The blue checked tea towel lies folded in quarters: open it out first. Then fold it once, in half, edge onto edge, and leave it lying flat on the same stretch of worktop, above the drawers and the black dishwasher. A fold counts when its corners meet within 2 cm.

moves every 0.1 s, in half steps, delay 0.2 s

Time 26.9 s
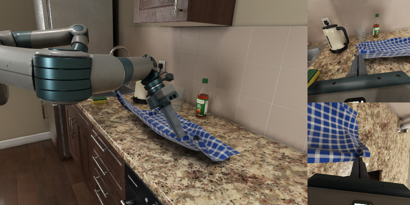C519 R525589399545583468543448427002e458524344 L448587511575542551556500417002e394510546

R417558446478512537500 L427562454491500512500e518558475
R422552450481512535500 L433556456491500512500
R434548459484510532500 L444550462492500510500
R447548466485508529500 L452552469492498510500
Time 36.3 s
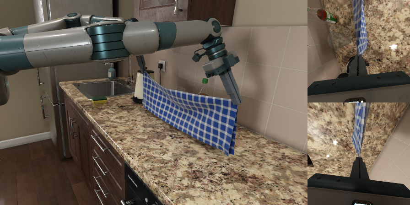C519 R578557416548586486574468559002e471509383 L488557548527594519422533446002e385492554

R489550494507498492500 L489550496505500491500
R479558488508498490500 L478558490508500490500
R458564474510496489500 L460566477509500488500
R439572463512496490500 L440572461509500486500
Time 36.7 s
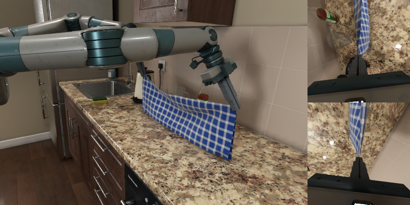C519 R577565416553584490572462558002e470513375 L487565547532592522424539448002e383493557

R425576454513494488500 L426578452510500484500
R419580449513494488500 L420582445510500484500
R416588446513494488500 L416588446510500484500
R412594444513496488500 L414594443509500486500
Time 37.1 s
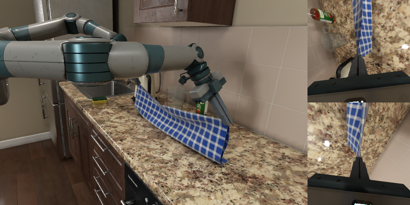C519 R567578409559581496567453558002e463520354 L477578540540587528428549450002e379492562

R411596442514496486500 L411596442509500486500
R409592441514496486500 L411594442509500486500e522540491
R411584442513496488500 L411584442509500486500e526544486
R412572444510496489500 L415574441509500486500e531548479
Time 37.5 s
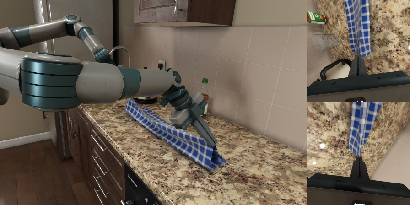C519 R553594399566575503562444555002e451527335 L463594531547582533432557454002e380496563

R414564445510496489500 L416564444509500486500e532550478
R415558448510496489500 L417560446509500488500e534554472
R419550449510496489500 L421552448507500488500e536556466
R424544453510496491500 L424546451508500490500
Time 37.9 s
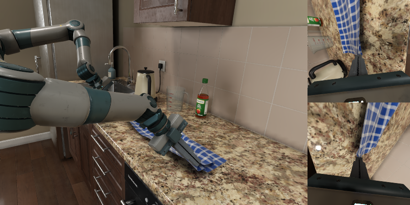C519 R539606390570570509557437553002e439529322 L449606521553576537437565457002e385504560

R436534460507496492500 L437536458506500489500
R448528468507496494500 L448528466505500491500
R467516479 L469516480
L483508489
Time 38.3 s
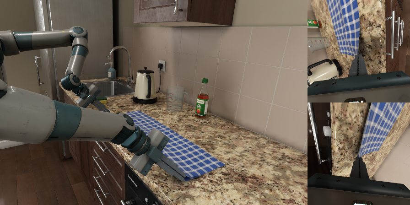C519 R528613382574566514552431551002e430529314 L438612514558571539441570459002e390513554

hold
hold
R497496501
hold
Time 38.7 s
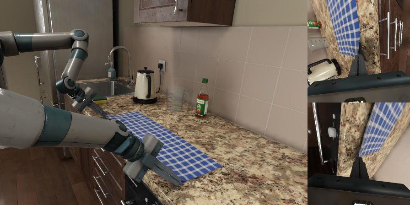C519 R526614381574566515551431551002e429528313 L436614512558571540442571460002e391515553

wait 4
R498494499500500500510 L495496502500500500510
R499494496500500500518 L492496504500500500518
R497490490 L488494504
R497488486 L483490505
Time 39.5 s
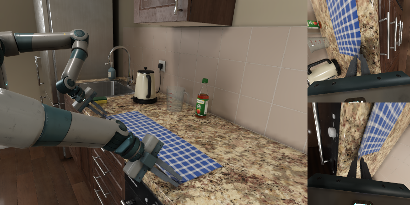C519 R526613381574566515552431550020e429528313 L436614512558571540442571460020e391515553

R494482475 L474482507
R496474464500500500506 L464474512500500500506
R496464458 L458466515
R499454461498500499506e465496479 L460456515500500500505e483460517
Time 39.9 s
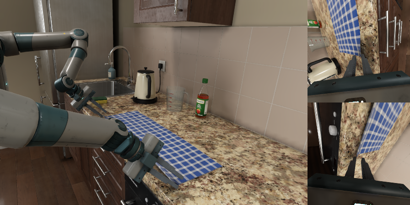C519 R526611377574566515552431551026e426527311 L433611514558571540442571460026e389513555

R506442479497502503500 L479446516496500505500
R516432497492504510507 L502434518494500511508
R532420518486506520500 L526422527488498521500
R543412533481506529507 L543414535481498529507
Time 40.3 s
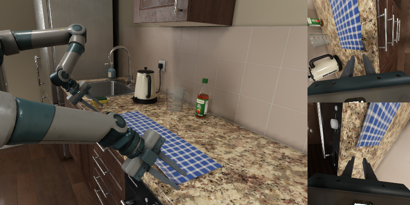C519 R528601373572568512554434551039e421526308 L429602517556574538439568459039e385505559

R553408543478506537500 L553408541474498535500
R552408545475506538504 L554408539472500536504
R545418540479506535500 L550416533476502532500e448444526
R536434530481506527500 L540432525480502525500e467464514
